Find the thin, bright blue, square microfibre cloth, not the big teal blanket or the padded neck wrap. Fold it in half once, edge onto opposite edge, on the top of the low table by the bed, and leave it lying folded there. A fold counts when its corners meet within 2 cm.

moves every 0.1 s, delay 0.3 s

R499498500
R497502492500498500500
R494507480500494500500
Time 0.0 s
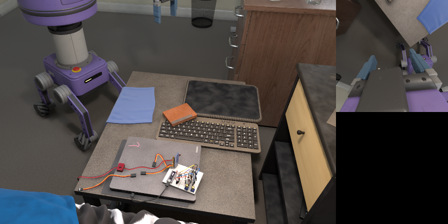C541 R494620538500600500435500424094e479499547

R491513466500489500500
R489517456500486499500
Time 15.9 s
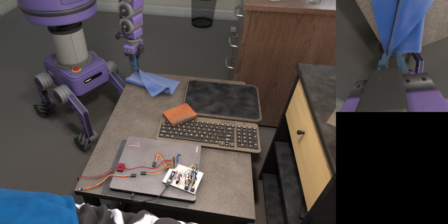C541 R458674526501600500460500408027e467552519

R514492471500501501500
R512495473
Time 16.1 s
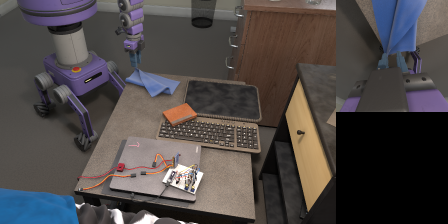C541 R460669523501600500460500408027e466546515

R512496476
R509498482
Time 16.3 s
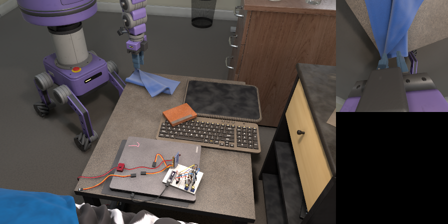C541 R464666515501600500460500408027e466543510

R506499487
R507499486
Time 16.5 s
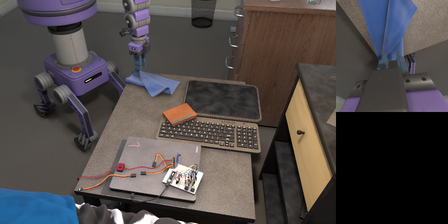C541 R466665509499600500460500409027e468541508

R508499484
R506499485
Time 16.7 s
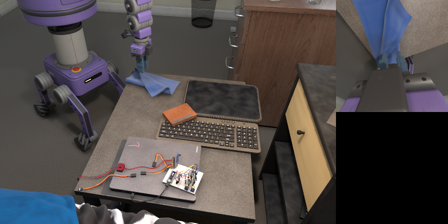C541 R468665505499600500460500409027e468541506

R509501480
R516505468
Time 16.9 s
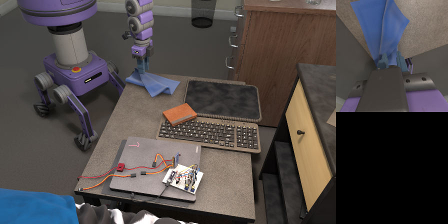C541 R470665502499600500460500409027e467541504

R518508462
R514509468
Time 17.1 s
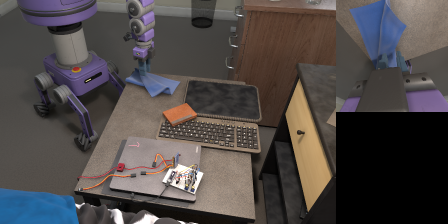C541 R471665499499600500459500409027e467542502

R510506476
R508504483
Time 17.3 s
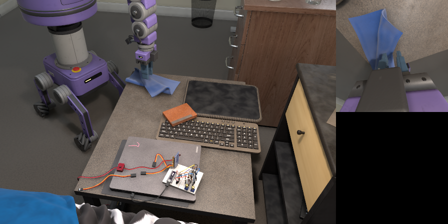C541 R475666492499600500459500409027e466544497

R504503491
hold
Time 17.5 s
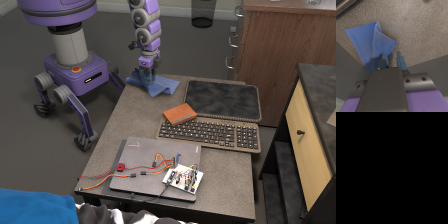C541 R478669485499600501459500409027e465547493

R500499499
hold
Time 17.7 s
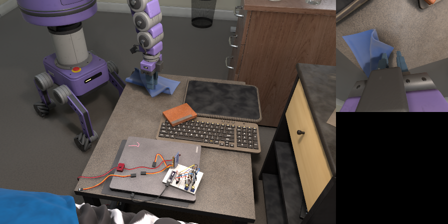C541 R480670481499600501459500409027e464549491

hold
R499504502499496500500
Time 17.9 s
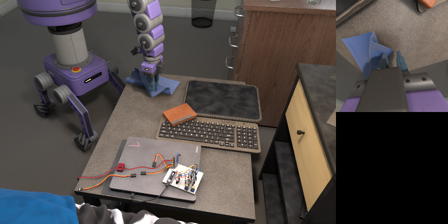C541 R481670480499600501459500409027e464550490

R497511503499492500500
R496517503500490499500
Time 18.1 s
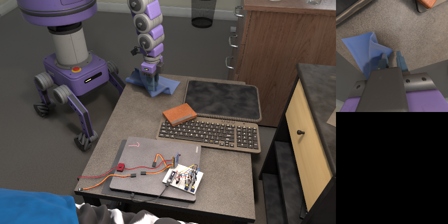C541 R481670480500600500459500409027e464550490

R496519503500489499500
R496518502500492500500
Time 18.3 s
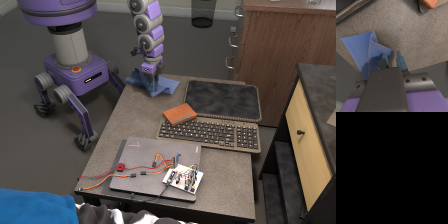C541 R481672480499600500463499407027e464551490

R498514501
R500509499
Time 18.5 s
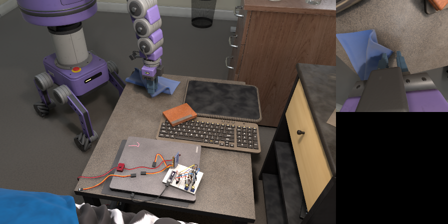C541 R480676481500600500470500404027e463555490

R500505500
R499502501
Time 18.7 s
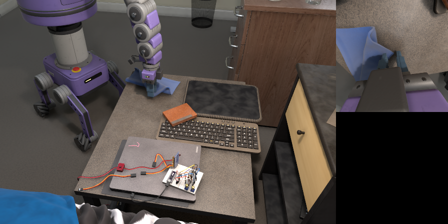C541 R479680481499600500475500403027e462559491

hold
hold
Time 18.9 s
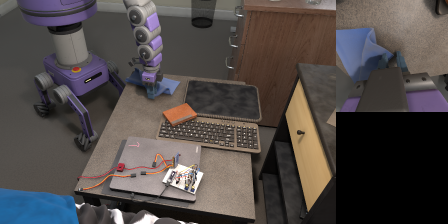C541 R479682481500600500475500403027e462562491

hold
hold
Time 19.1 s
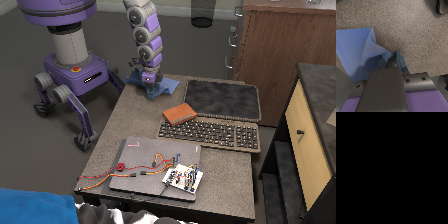C541 R479683481500600500475500403027e462563491

R499500500
R500500500500500500474
R500500501
R500500503
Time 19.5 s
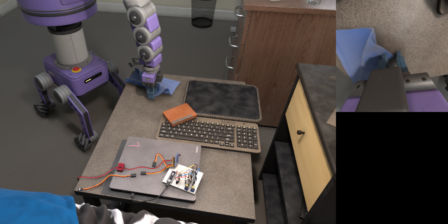C541 R479683481500600500475500403027e462563491

R500500504
R500500505
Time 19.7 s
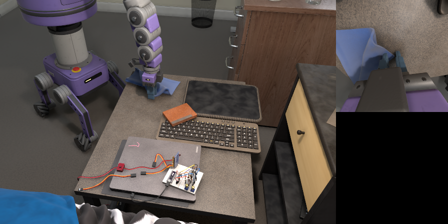C541 R479683481500600500475500403019e462563491

R501500505
R501500504
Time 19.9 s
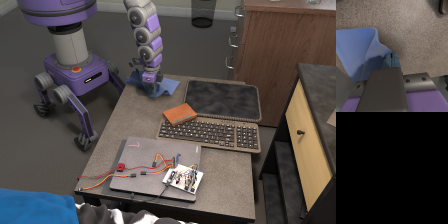C541 R480683482500600500475500403002e462563491

R500500503
hold
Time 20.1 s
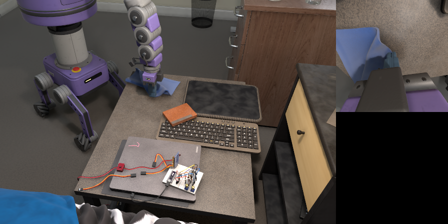C541 R480683483500600500475500403001e462563492

hold
hold
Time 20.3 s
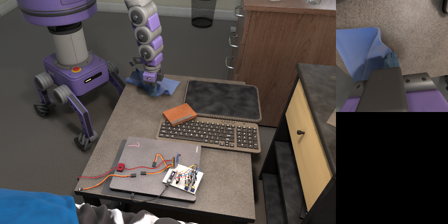C541 R480683483500600500475500403001e463563492

R501491502500504499500
R503482504500508498500
R507476507500512497500
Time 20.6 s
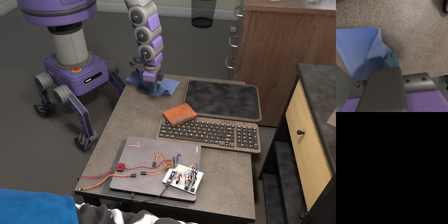C541 R480683484500600500475500403001e463563493

R510476509501514497500
R507485507501510499500
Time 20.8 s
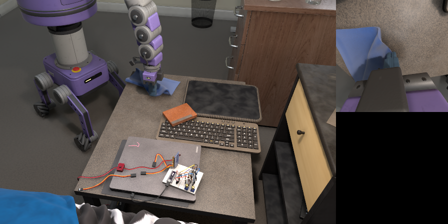C541 R480682484500600500473500404001e463561493

hold
hold
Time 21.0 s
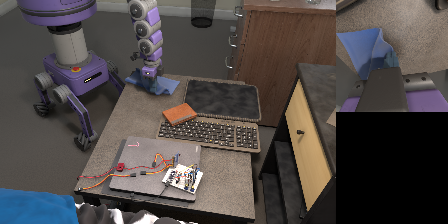C541 R482677485503600499465500406001e465556494

hold
hold
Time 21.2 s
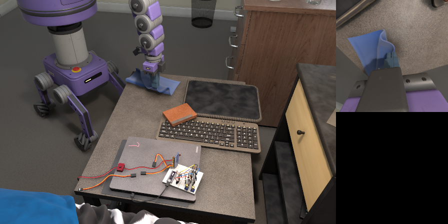C541 R483674487504600500457501410001e466552495

hold
R507490507500507498500
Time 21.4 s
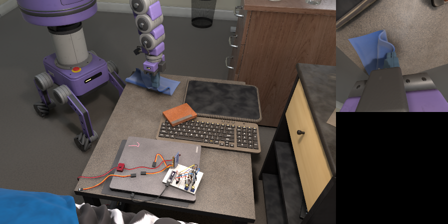C541 R483674487503600500457501410001e466553495

R514482514500515497500
R516483518500517497500
R515490521501517498500
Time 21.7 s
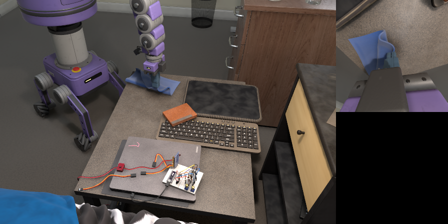C541 R483674487503600500457501410001e466552495

R517495520501517497500
R519497519501517497500
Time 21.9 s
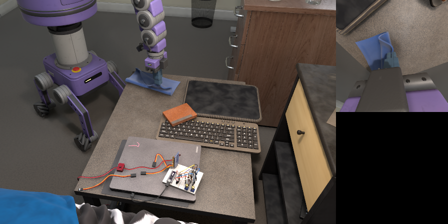C541 R487670490506600499448502415001e468549498

R519500519500516497500
R519504519500517497500
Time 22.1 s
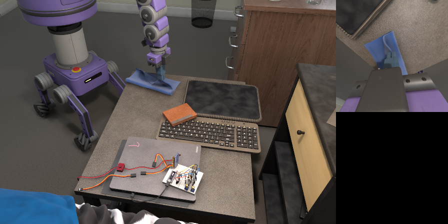C541 R490668494507600499437503422001e471546502

R519509519500517497500
R518512517500516497500
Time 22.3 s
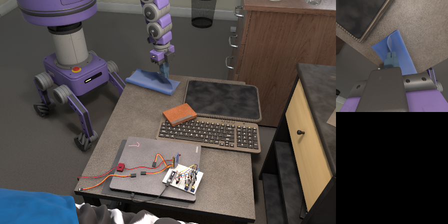C541 R494668498509600498428505431001e474546506

R514513514500514497500
R511512511500511498500
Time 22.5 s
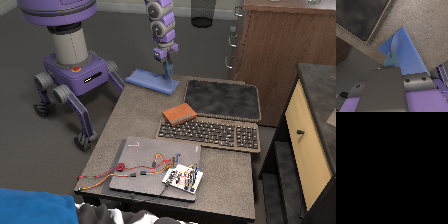C541 R499669502511599497420507441001e477548511

R509508508500508498500
R505505505500505498500
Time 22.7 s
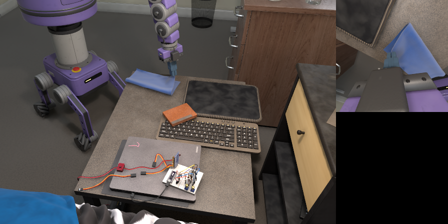C541 R503672506512599496413508451001e479551517

R501502503500503499500
R499500501
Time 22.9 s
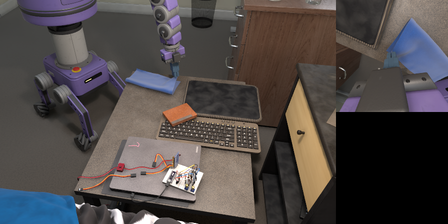C541 R506675508513599495410510458001e481555521

hold
hold
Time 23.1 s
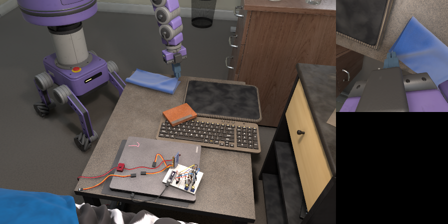C541 R507676509514599494408511462001e481556522

hold
R503504501
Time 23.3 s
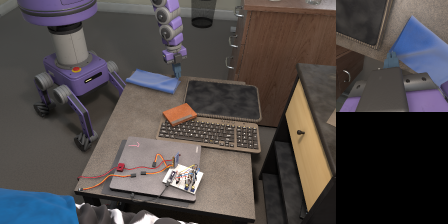C541 R508676510514599494408511464001e481557523

R506509502501500500500
R506508502
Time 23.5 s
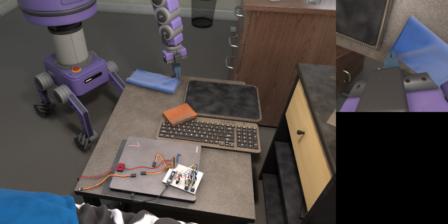C541 R507676510514599494408511463001e481557523

R505503501500499500523
R500501500
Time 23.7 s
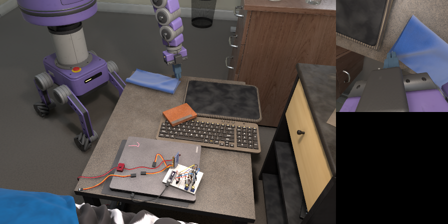C541 R508678510514599494408511463001e481558523

R497500499
R495498499
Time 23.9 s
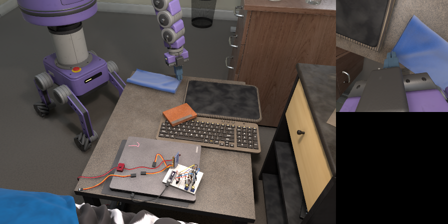C541 R510680510514599494408511463001e482561524

R494498499
hold
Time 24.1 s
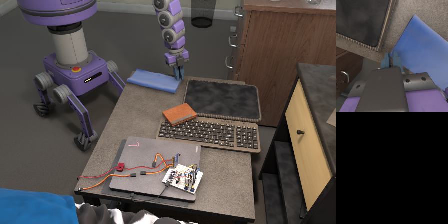C541 R510680510513599494408510463017e482562524

hold
hold
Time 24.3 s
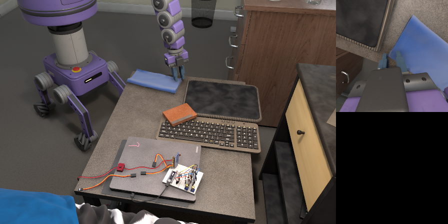C541 R509680510514599494408510463024e481561524

hold
R499492500
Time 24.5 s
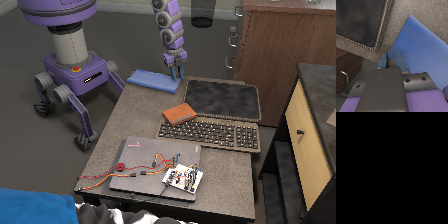C541 R508680510513599494408510463024e481561523

R499486499
R498484497
R497485495500500500476
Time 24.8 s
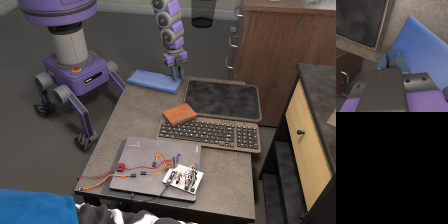C541 R508680510513599494408510463024e481561523

R498491497
R502498500
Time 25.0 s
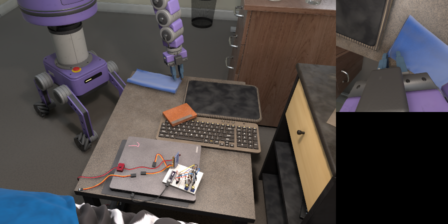C541 R508678510513599494408510463024e481558523

R504504502
R503509503
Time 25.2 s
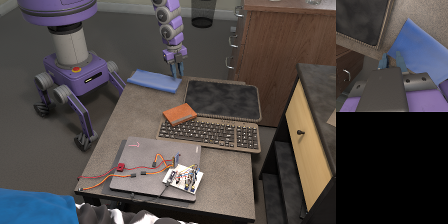C541 R508675508514599494408511463020e481555521

R504511502
R505511502
